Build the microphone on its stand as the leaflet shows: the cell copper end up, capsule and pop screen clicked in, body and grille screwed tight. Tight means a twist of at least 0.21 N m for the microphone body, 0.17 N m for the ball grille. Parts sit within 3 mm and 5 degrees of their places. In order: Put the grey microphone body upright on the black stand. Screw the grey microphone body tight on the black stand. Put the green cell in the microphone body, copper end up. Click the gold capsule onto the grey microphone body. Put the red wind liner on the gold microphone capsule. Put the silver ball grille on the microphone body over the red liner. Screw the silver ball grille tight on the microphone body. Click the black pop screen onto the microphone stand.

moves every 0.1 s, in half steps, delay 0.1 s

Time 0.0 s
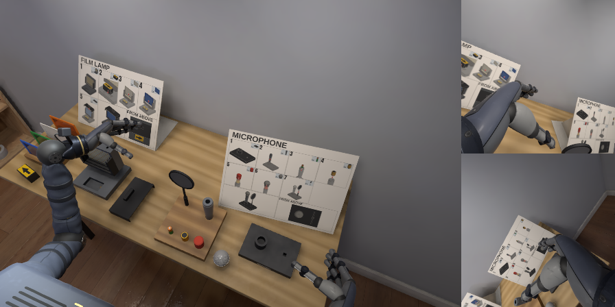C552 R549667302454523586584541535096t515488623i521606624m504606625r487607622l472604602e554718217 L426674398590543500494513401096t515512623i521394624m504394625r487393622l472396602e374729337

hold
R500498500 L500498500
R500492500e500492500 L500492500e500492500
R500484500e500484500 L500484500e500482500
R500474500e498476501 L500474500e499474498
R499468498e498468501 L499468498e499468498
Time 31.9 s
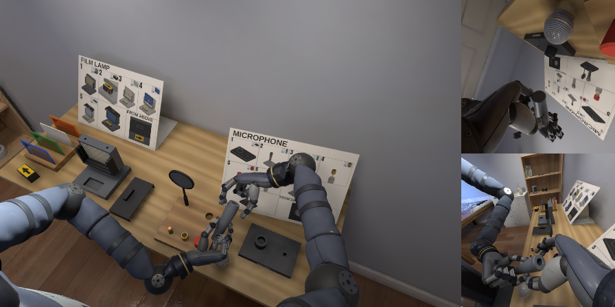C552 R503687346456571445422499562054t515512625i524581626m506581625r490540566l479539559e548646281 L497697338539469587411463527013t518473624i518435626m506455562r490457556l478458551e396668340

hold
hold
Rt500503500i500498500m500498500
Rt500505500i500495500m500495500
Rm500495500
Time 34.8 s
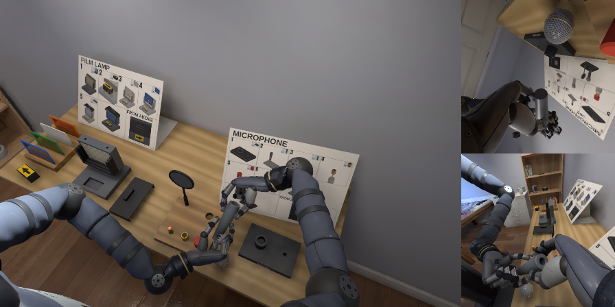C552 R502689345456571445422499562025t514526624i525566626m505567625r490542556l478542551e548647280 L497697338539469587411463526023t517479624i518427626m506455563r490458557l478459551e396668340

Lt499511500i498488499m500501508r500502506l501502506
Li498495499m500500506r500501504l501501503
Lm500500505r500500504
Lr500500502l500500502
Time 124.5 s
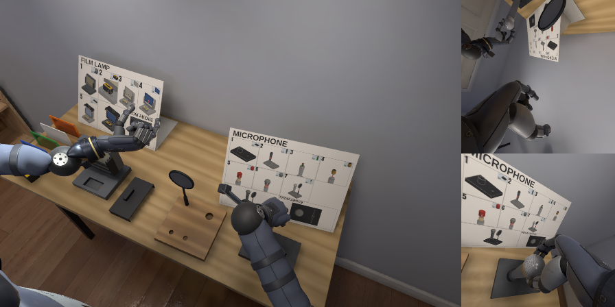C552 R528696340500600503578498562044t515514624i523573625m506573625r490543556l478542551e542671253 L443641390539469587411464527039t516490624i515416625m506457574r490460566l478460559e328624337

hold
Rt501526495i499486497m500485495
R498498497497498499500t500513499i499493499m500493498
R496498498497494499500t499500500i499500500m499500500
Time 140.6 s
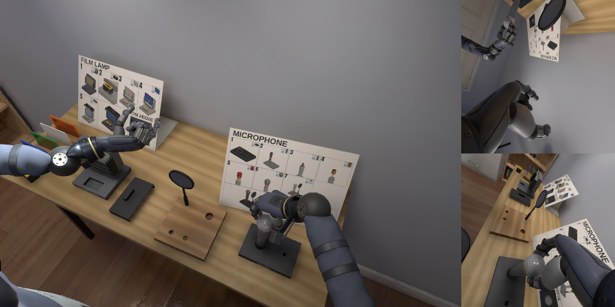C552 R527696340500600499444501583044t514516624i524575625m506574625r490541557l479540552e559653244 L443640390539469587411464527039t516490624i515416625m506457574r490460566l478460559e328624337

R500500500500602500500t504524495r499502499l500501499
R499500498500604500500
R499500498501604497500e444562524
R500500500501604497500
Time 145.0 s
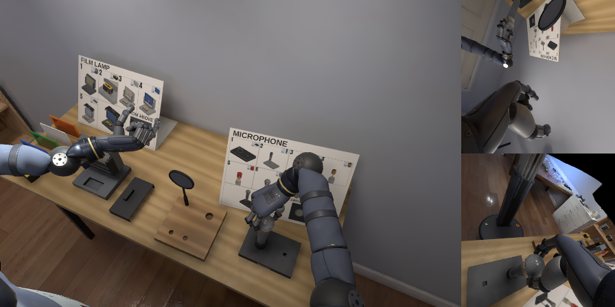C552 R527696340501600500408500462046t515514625i524575626m506575626r490540565l479539559e550649276 L443640390539469587411464527039t516490624i515416625m506457574r490460566l478460559e328624337

R500500500500514500500t502525495i499487498m500487496r500500497
R499498498500534500500l501501497
R499500498501562502500r500500497
R500500500503586501500l500500498
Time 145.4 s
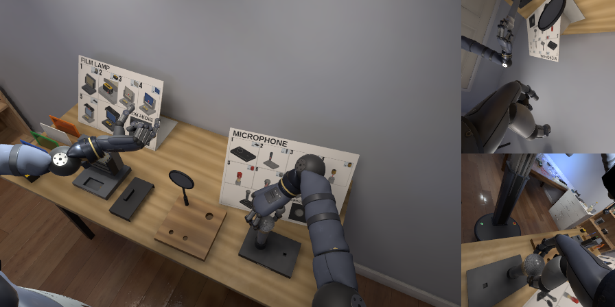C552 R527696340501600499402501479044t515516624i525574626m506575625r490540561l479540555e552651270 L443641390539469587411464527039t516490624i515416625m506457574r490460566l478460559e328624337

R502500499502600499500r500501497l500500498
R502500499500604500500
R500500500501604502500r500501498l500501498
R500500500502604499500
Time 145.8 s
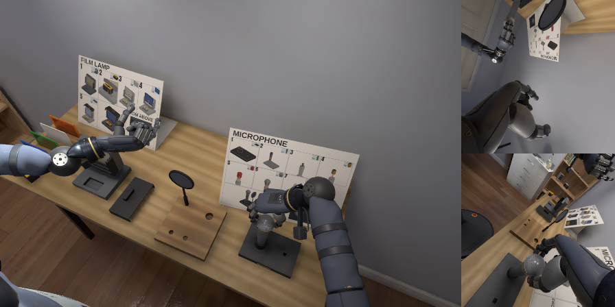C552 R527696340501600499409501542044t514516624i525574626m506575625r490541558l479540553e556654256 L443640390539469587411464527039t516490624i515416625m506457574r490460566l478460559e328624337

R500500500502602499500e497520437
R500500500503600501500r500501499l500501499e480536455
R500500500502600499500
R500500500501602497500
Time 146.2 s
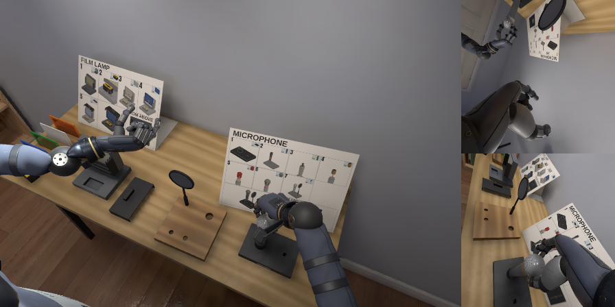C552 R527696340500600499464501593044t514516624i525574626m506575625r490542557l478541552e556659242 L443640390539469587411464527039t516490624i515416625m506457574r490460566l478460559e328624337

R500500500501604497500
R500500500502606499500
R500500500502606499500
R500500500499604498500
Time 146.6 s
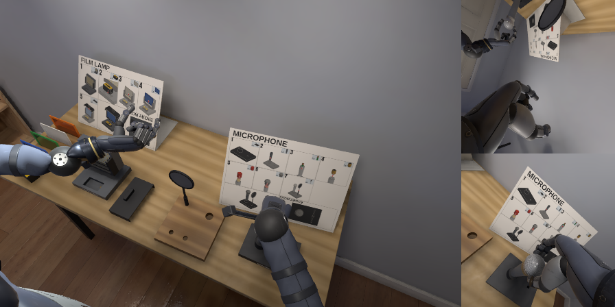C552 R528696340499600500549500587044t514516624i525574626m506575625r490542557l478542551e542672247 L443640390539469587411464527039t516490624i515416625m506457574r490460566l478460559e328624337

R498498501499574498500
R498498501498532497500t504525495r500501499
hold
hold
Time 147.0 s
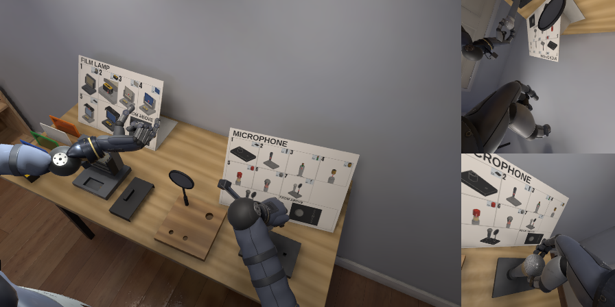C552 R528696340500600500581500559044t514516624i525574626m506575625r490543556l478542551e535676254 L443641390539469587411464527039t516490624i515416625m506457574r490460566l478460559e328624337

hold
hold
R498498501500500500500
hold
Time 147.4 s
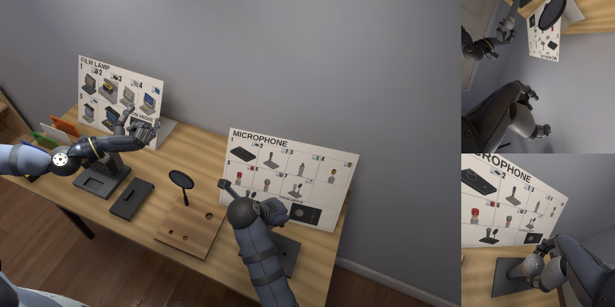C552 R528696340500600500581500559044t515516624i525574626m506575625r490543556l478542551e535676255 L443640390539469587411464527039t516490624i515416625m506457574r490460566l478460559e328624337

hold
R498498501500498500500t503516497i498492498m500492498
R498498501500494500500t501504500i500498500m500498500
R498498501500484500500t500499500i500501500m500501500
R499498498500468500500t500498500i501502500m500502500
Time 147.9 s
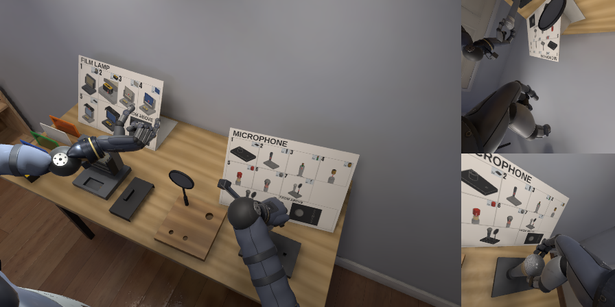C552 R528696340500600500579500562046t515514625i524575626m506576626r490543556l478542551e536676254 L443640390539469587411464527039t516490624i515416625m506457574r490460566l478460559e328624337

R499500498500438500500t500497500i500504500m500503500
R500500500500410500500t500495500i500507500m500505500r500500501l500500501
R502500499500398500500t500494500i499508500m500507500r500498504l500499504
R501500497500396500500t500497500i499505500r500499503l500499503
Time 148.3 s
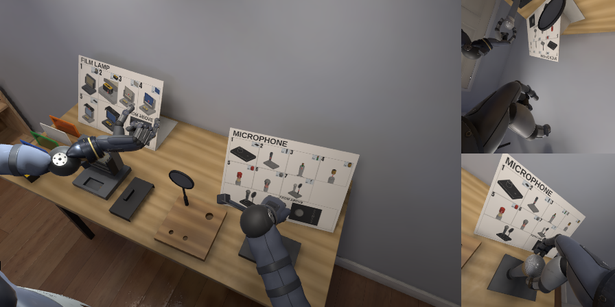C552 R527696340501600499537501593055t515510625i525581626m506580626r490543557l478542552e547668244 L443640390539469587411464527039t516490624i515416625m506457574r490460566l478460559e328624337

R499500498499398503500r500498506l501498505
R500500500499400503500t500501500l500500503
R503498501501400502500r500500504l500500503
R503500501501400502500r500500502l500500502
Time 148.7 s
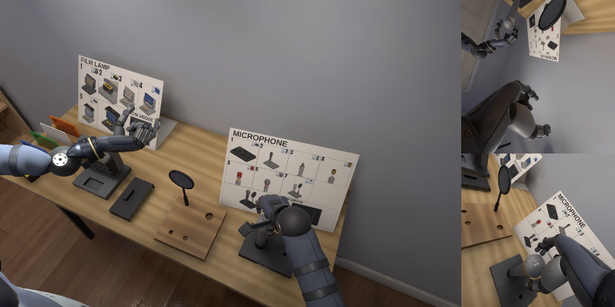C552 R527696340501600499471501596061t515508625i524584626m506585626r490540563l478540557e555660242 L443640390539469587411464527039t516490624i515416625m506457574r490460566l478460559e328624337

R502500499499398503500r500500502
R500500500498396501500
R498500501498396501500r500500501l501500501
R497500499498396501500
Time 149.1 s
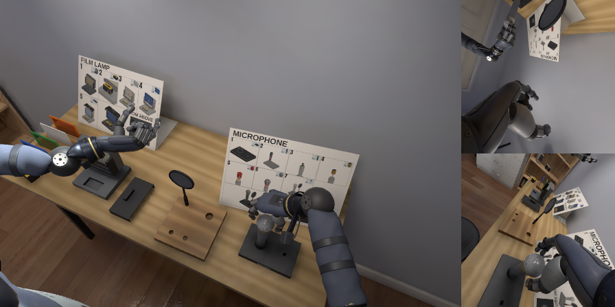C552 R527696340501600500409501540060t515509625i524584626m506585626r490540565l478540559e556654258 L443640389539469587411464527039t516490624i515416625m506457574r490460566l478460559e328624337

R499498498498396501500l500499501
R501498497498398501500
R500498500497430499500
R500500500499472498500
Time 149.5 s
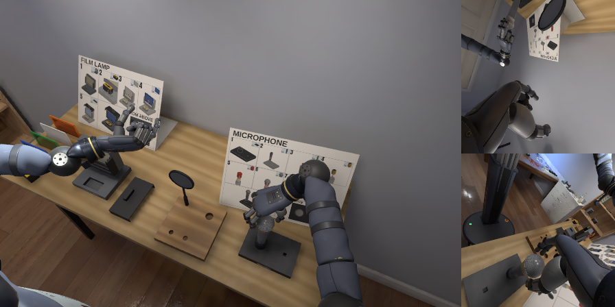C552 R527696340499600500405499468060t515509625i524584626m506585626r490540566l478539560e550649275 L443641390539469587411464527039t516490624i515416625m506457574r490460566l478460559e328624337

R501500497499494498500
Rl501500500
R502500499t500502500i500499500m500497500
Rt500504500i500496500m500495500
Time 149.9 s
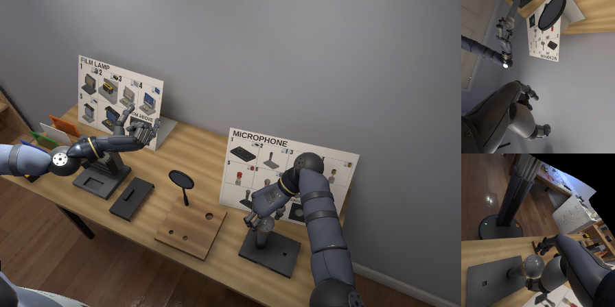C552 R527696340500600500408500462060t515509625i524584626m506585626r490540566l479539560e550649276 L443640389539469587411464527039t516490624i515416625m506457574r490460566l478460559e328624337

Rt500504500m500495500
Rt500504500i500496500m500494500
Rt500504500i500495500m500494500
Rt500504500i500495500m500494500
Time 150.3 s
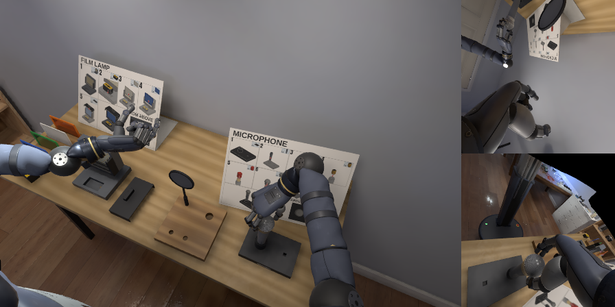C552 R527696340500600500407500462050t515513625i524580626m506577626r490540566l479539560e550649276 L443641390539469587411464527039t516490624i515416625m506457574r490460566l478460559e328624337

Rt500499500i500494500m500499500
Ri500494499m500499499
Rt500507499i500496499m500495498
Rt501517497i499493498m500491497r500500498l500500498
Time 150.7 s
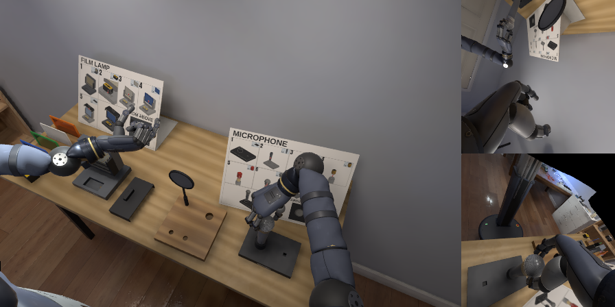C552 R527696340500600500407500462046t515514624i524575625m506575625r490540566l479539560e550649276 L443640390539469587411464527039t516490624i515416625m506457574r490460566l478460559e328624337

R502500499500502500500t502525496i499489498m500488497r500500497
R500500500500514500500t502523496i499488498m500488497l501500497
R500500500500532500500t502523496i499487498m500487497r500500497
R502500499500560500500l501501497
R502500499500588500500t502523495r499500497
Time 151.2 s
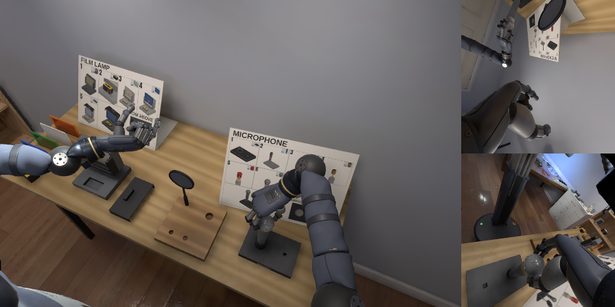C552 R527696340500600500402500479044t515516624i525574625m506574625r491540562l480539556e552651270 L443640390539469587411464527039t516490624i515416625m506457574r490460566l478460559e328624337

R502500499502600499500
R502500499502604499500r500500497l500500498
R502502499503604501500
R502502499503604501500t503523495r500501498l500500498
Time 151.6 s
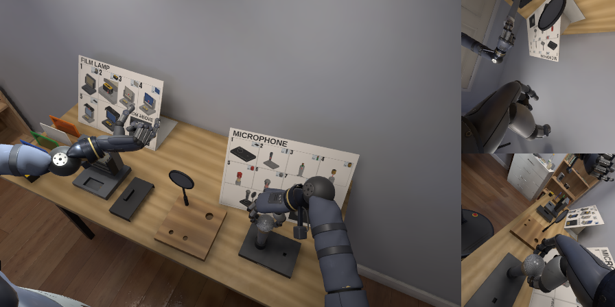C552 R527696340501600499414501551043t514516624i525574625m506574626r490540559l479540553e557656251 L443640390539469587411464527039t516490624i515416625m506457574r490460566l478460559e328624337

R502500499501602502500
R500500500500600500500e483534456
R500502500502602499500i498487497r500501499l500501499
R499502498502604499500e455556493
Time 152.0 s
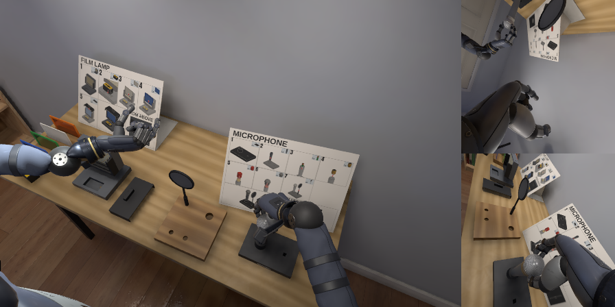C552 R527696340500600499464501593043t514516624i525575626m506574626r490541557l479540552e556659243 L443641390539469587411464527039t516490624i515416625m506457574r490460566l478460559e328624337

R499500498502604499500
R500500500500604500500t504523496r499501499l500501499
R500500500499606498500
R499500498501604497500
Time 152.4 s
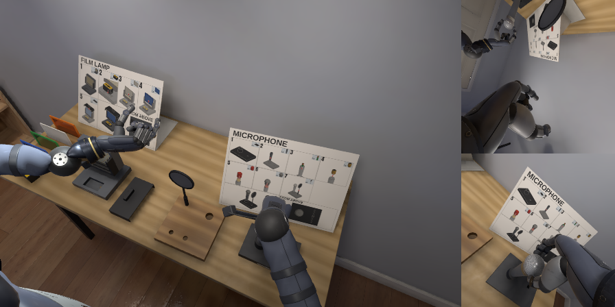C552 R528696340499600500539501592043t514516624i524574625m506574626r490542556l478541551e545671245 L443640390539469587411464527039t516490624i515416625m506457574r490460566l478460559e328624337

R499500498501574497500
R497500499499532498500
R497500499499508498500
hold
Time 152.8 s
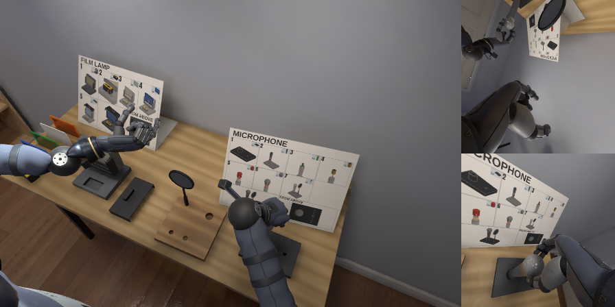C552 R528696340500600500581500559043t515516624i524574625m506574626r490542556l478542551e534677254 L443641390539469587411464527039t516490624i515416625m506457574r490460566l478460559e328624337

Rt503521496i498489498m500489497r500501500
R497500499499498498500t501510499i499495499m500495499
R499500498499496498500t500499500i500501500m500501500r500499500
R499500498500486500500t500498500i500501500m500502500r500499500
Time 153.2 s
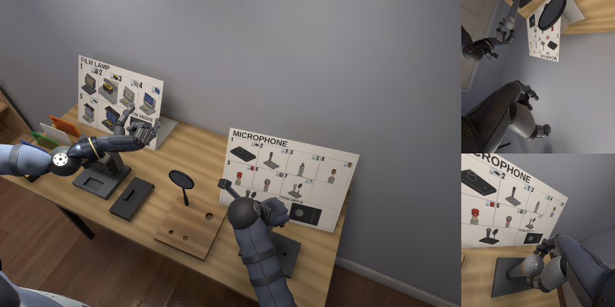C552 R528696340500600500581500559044t515516624i524575625m506574626r490543556l478542551e533677254 L443640390539469587411464527039t516490624i515416625m506457574r490460566l478460559e328624337

R499500498500474500500t500497500i500502500m500503500
R500502500500448500500t500496500i500503500m500503500
R500502500500418500500t500494500i500508500m500509499r500499502l500500502
R500500500500400500500t500496500r500499506l500499503
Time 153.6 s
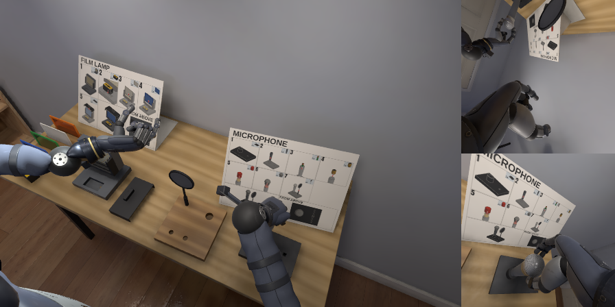C552 R527696340501600499565500576051t515512624i524578626m506578626r490542556l478542551e538676250 L443641390539469587411464527039t516490624i515416625m506457574r490460566l478460559e328624337

R502498499499396503500t500499500i500504500m500504500r500499506l501498506
R502498499499396503500r500499503l500499504
R500498500501396502500m500499500r500500502l500500502
R501498502501398502500r500500502l500500502
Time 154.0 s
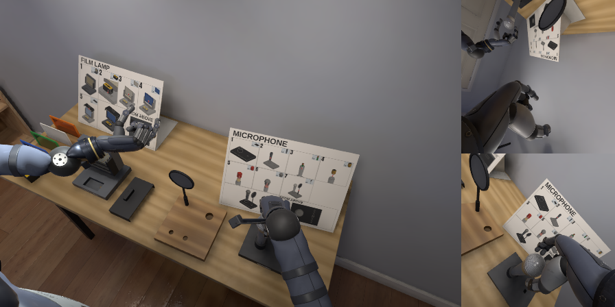C552 R527696340501600498495502600061t515509624i524585626m506585626r490541562l478540556e552664242 L443640389539469587411464527039t516490624i515416625m506457574r490460566l478460559e328624337

R503498501501400502500
R503500501499398503500r500500502
R500500500499396503500r500500502l501500501
R498498501499396503500
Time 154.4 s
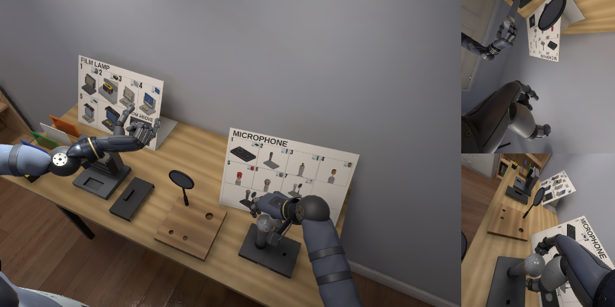C552 R527696340501600499427502568060t515509624i524585626m506584625r490541564l478540558e557657248 L443640390539469587411464527039t516490624i515416625m506457574r490460566l478460559e328624337

R500498500498396501500
R500498500500394500500l500499501
R499500498500394500500
R499498498497422499500
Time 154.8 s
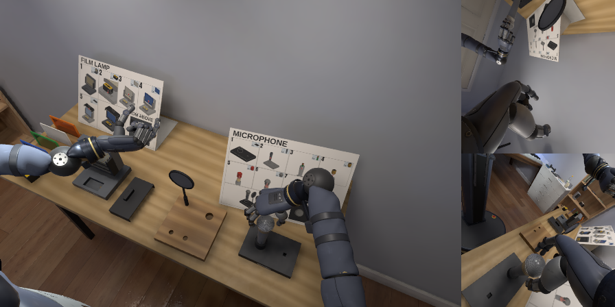C552 R527696340500600501401500486060t515509624i524585626m506584625r490541566l479539559e551651271 L443641390539469587411464527039t516490624i515416625m506457574r490460566l478460559e328624337

R500498500497466499500
hold
hold
hold
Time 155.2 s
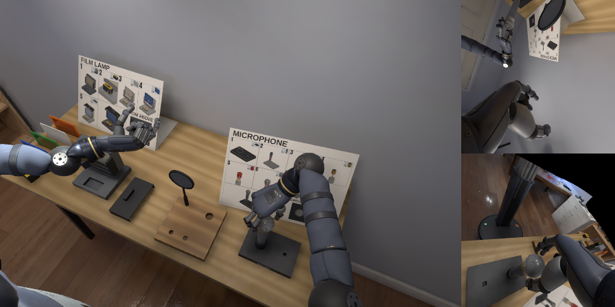C552 R527696340500600500407500462060t515509624i524585626m506584625r490541566l478539559e550650275 L443641390539469587411464527039t516490624i515416625m506457574r490460566l478460559e328624337

hold
hold
R500500500
hold
